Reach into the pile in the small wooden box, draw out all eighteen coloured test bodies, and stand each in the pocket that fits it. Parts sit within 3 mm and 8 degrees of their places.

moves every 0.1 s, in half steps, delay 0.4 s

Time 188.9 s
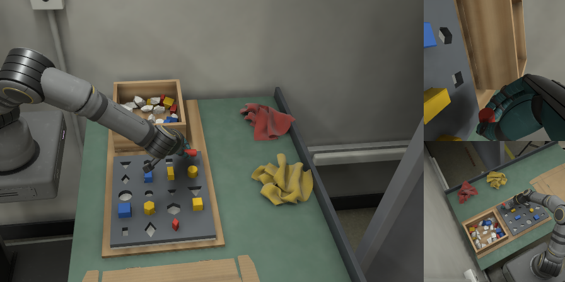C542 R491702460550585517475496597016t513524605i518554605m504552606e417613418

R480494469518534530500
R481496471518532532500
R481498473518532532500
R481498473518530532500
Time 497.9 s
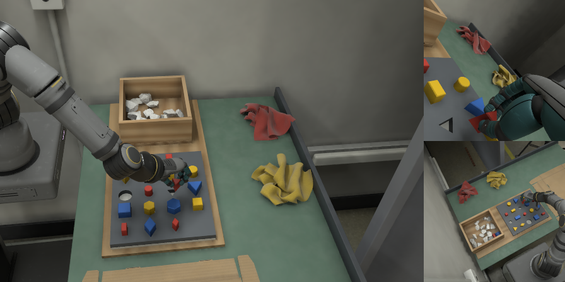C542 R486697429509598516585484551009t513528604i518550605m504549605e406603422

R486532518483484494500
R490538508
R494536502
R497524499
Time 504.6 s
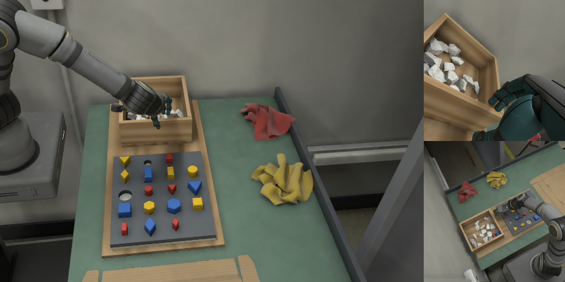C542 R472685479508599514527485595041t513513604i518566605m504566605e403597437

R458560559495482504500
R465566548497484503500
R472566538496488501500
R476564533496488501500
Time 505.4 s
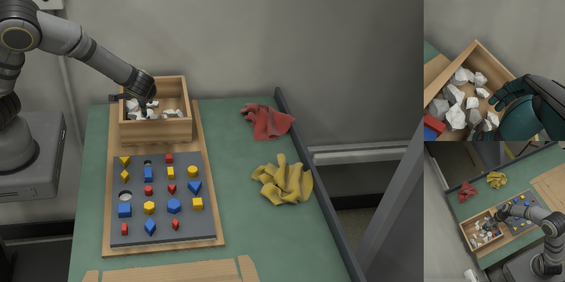C542 R459695501500599511504489599041t513513604i518566605m504566605e409599441

hold
hold
hold
R502512499
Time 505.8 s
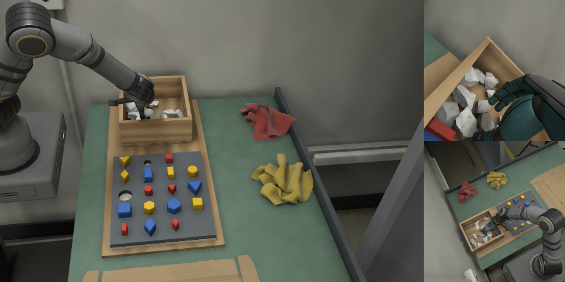C542 R457702504499600509500491600041t513513604i518566605m504566605e414603442

R504524499498498501500
R504536500498496501500
R507540502
R504538500
R502534499500498500500
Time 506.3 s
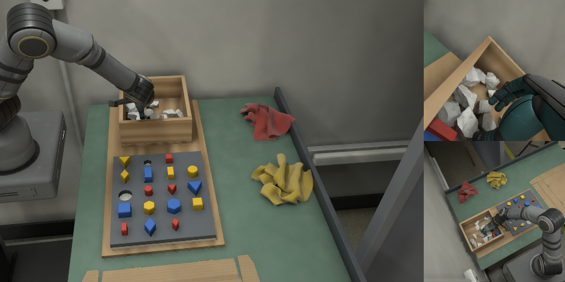C542 R456703504499600509500491600041t513513604i518566605m504566605e415603442

R502528499
R500520500
R501512502
hold
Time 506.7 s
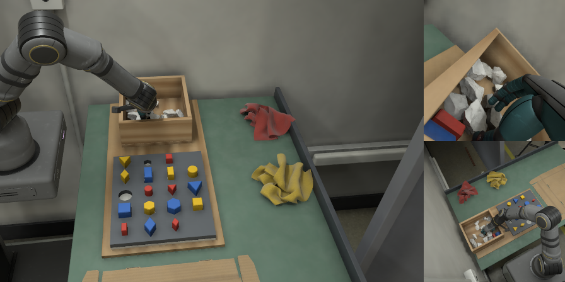C542 R457709505499600509498491600041t513513604i518566605m504566605e419607441

hold
hold
R499504496m500501502
R496504495m500502502
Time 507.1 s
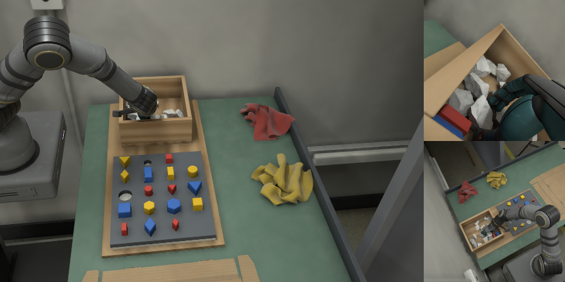C542 R457712505499600509497491600041t513513604i518566605m504566604e422609441

hold
hold
Rm500501502
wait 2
Rt500505500i500495500m500495500
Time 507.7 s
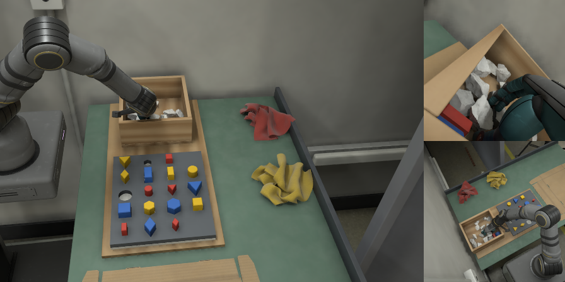C542 R457711505499600509497491600041t513512604i518566605m503566605e422609440

hold
Rt500505500i500495500m500495500
Rt500499500i500495500m500495500
Ri500495500
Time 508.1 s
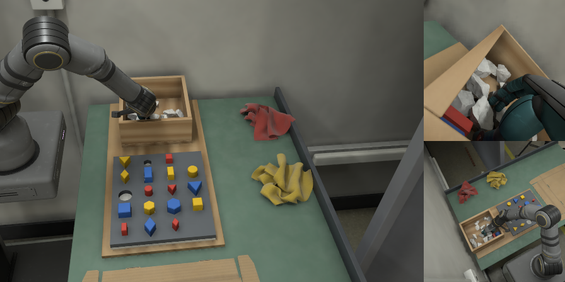C542 R457711505499600509497491600041t513512604i518566605m503566605e422609440

Ri499500500
Ri500501500m500496501
Rm500497501
Rm500497501
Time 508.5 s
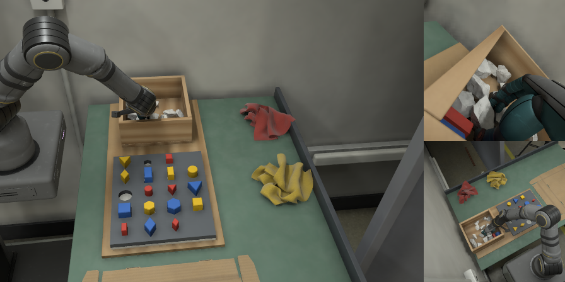C542 R457711505499600509497491600034t513515604i518560605m503564605e422609440

Rm500497501
Rm500497501
R502502499t500504500i500497500m500501501
Rt500509499i499495499m500501500
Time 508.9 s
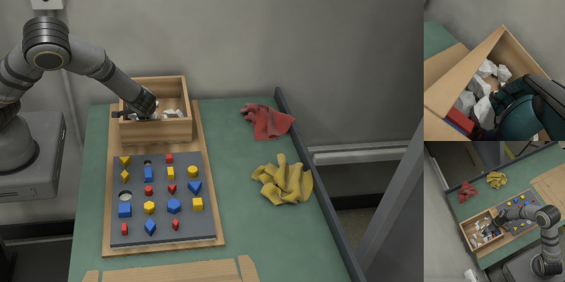C542 R457712505499600509497491600033t513514604i518561605m504558604e422609440

Rt501511499i499494499m500500499
hold
Rt501510499i500494499m500497500
Ri500493499m500496500
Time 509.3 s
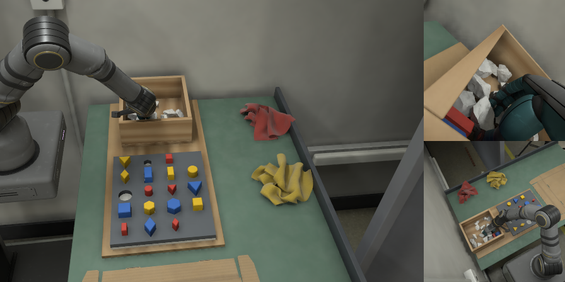C542 R457712505499600509497491600031t513514604i518559605m504557605e422609440

hold
hold
hold
R502496499
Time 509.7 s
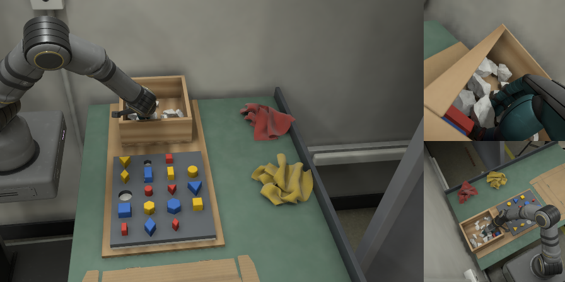C542 R457712504499600509497491600028t513517605i517559605m504557604e422609441

R500488500
R500474500
R499460503t500506499i500496499m500499500
R504452509500504500500
R509452518500510500500
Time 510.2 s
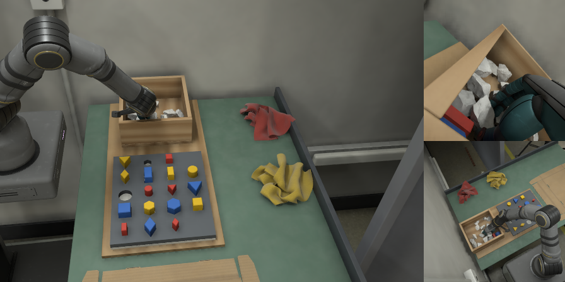C542 R457712505499600509497491600028t513517605i517558605m504556605e422609441

R522464535500524500500
R532480550501536502500
R538492561501544502500
R539498564502548499500
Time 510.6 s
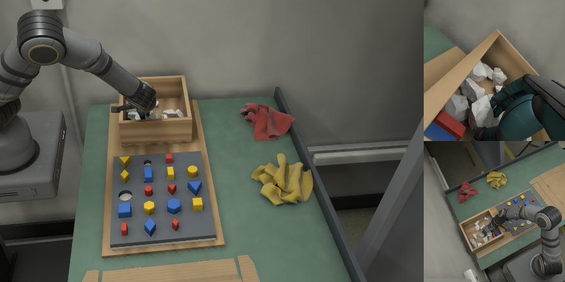C542 R457707505499600508498491600026t513518605i518558605m504555605e419606442

R542498565502548499500t501507498i500495498
R544496567502550499500t501508498i500494498m500498499
R545496568500550500500
R543496567500548500500t501509498i500493499m500497499
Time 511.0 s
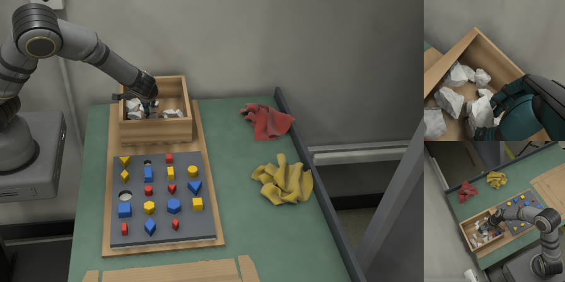C542 R461703511500600508513492599026t512518605i518558605m504555605e417604445

R535508558499540498500
R528522545499530498500
R519536529
R513540518
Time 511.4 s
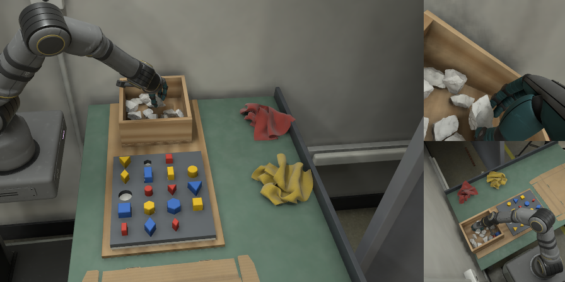C542 R467703522502600509538491592026t512518604i518557605m504555605e419606450

R507536508
R505528502t501506499i500495499m499499500
R502520499
R501512497502500499500
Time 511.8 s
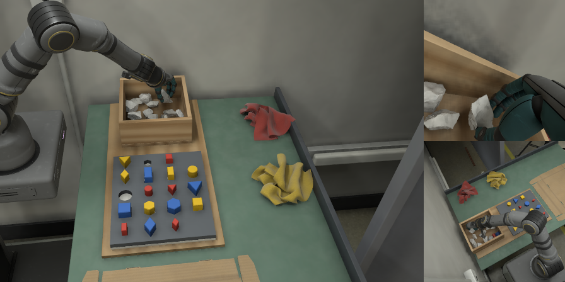C542 R472705530503600508554492584025t512518604i518557605m504555605e421609457

hold
hold
hold
hold
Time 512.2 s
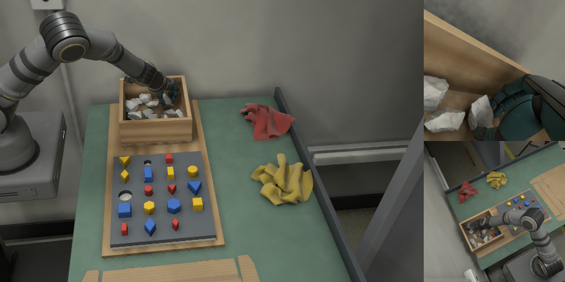C542 R473710531504600507555492583026t513518604i518557605m503555605e426614455

hold
hold
hold
R501500497
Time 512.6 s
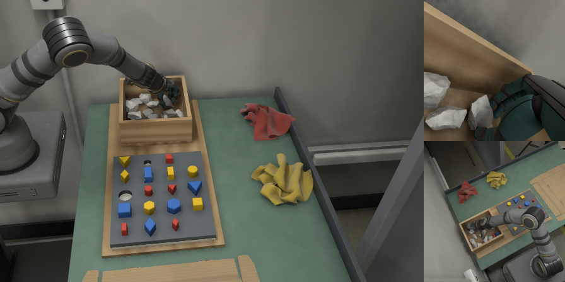C542 R473711531504600508555491583026t513518604i518557605m503555605e428615453

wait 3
R499500498t500503500i500497500
Rt499500500i500499500m500499500
Rt500499500i500501500m500501500
Rt500498500i500502500m500502500
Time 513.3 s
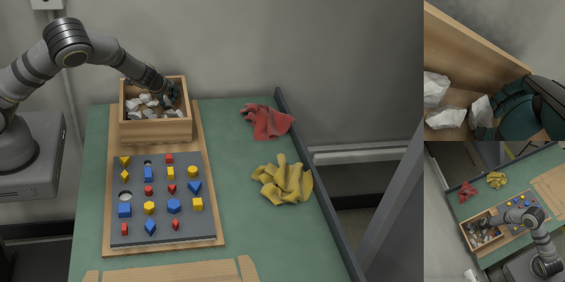C542 R473711531504600508555491583026t513518604i518557605m503555605e428615453

Rt500498500i500502500m500503500
Rt500497500i500503500m500504500
Rt500494500i500507499m500510500
Rt501497500
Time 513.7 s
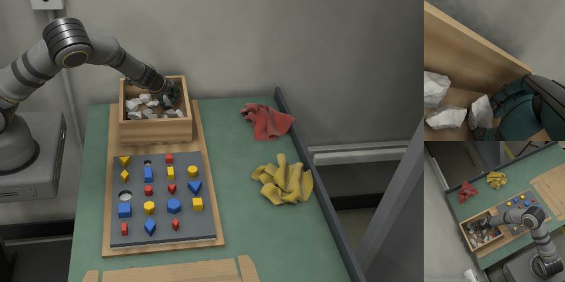C542 R473711531504600508555491583027t512517604i519558606m503555605e428615453

Ri499505500
Ri499502500
hold
hold
